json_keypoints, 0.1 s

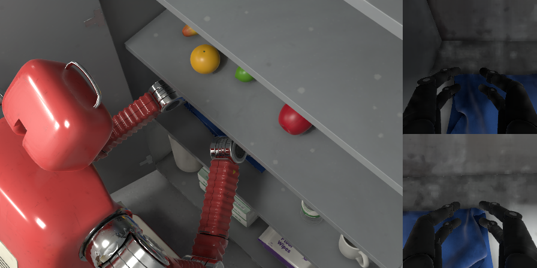R 686 -87 473, 80 -1 -60, -1 -100 0, 34, tips 18 -25 147, 18 25 147, -18 25 146, -18 -26 146. L 685 148 472, 80 -2 -60, -3 -100 0, 34, tips 18 25 146, 18 -25 147, -18 -26 146, -18 26 146. Camera 30 -637 2071, 27 38 -88, 72 -69 -8
{"right": {"points": [589.5, -85.8, 544.3, 686.2, -60.2, 472.8, 685.6, -113.9, 472.8], "thumb": [18.3, -25.1, 146.6], "index": [18.4, 24.6, 146.5], "middle": [-18.4, 25.1, 146.3], "ring": [-18.4, -25.6, 146.3]}, "left": {"points": [588.4, 150.2, 543.4, 683.8, 120.8, 471.5, 685.3, 174.9, 471.7], "thumb": [18.4, 25.2, 146.1], "index": [18.4, -25.0, 146.5], "middle": [-18.4, -25.6, 146.4], "ring": [-18.4, 25.5, 146.4]}}

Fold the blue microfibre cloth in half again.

{"right": {"points": [560.1, -86.5, 566.6, 657.6, -60.6, 496.3, 657.0, -114.3, 496.2], "thumb": [18.2, -25.2, 146.5], "index": [18.4, 24.7, 146.5], "middle": [-18.4, 24.9, 146.3], "ring": [-18.4, -25.1, 146.0]}, "left": {"points": [559.6, 150.4, 564.8, 655.7, 121.0, 493.9, 657.2, 175.4, 494.2], "thumb": [18.4, 25.3, 146.1], "index": [18.4, -24.6, 146.5], "middle": [-18.4, -25.1, 146.0], "ring": [-18.4, 25.2, 146.3]}}
